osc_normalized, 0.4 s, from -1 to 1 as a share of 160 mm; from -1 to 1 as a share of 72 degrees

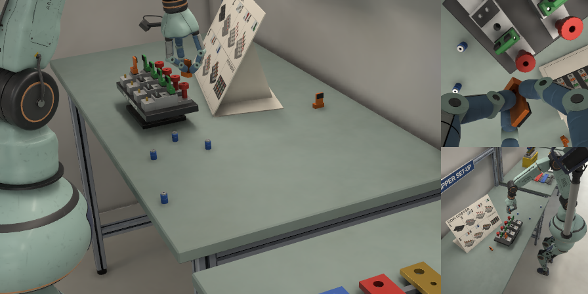R 406 224 161, 10 0 -99, 93 36 9, 11, tips 0 -7 141, 17 4 145, -16 3 145. Base. Camera -128 -1337 724, 33 84 -43, 92 -39 -6

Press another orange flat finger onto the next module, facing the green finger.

[-0.257, 0.538, 0.133, 0.010, -0.010, -0.141, 1.00, 0.000, 0.000, 0.000, 0.000, 0.000, 0.000, 0.000, 0.000, 0.000, 0.000, 0.000, 0.000]
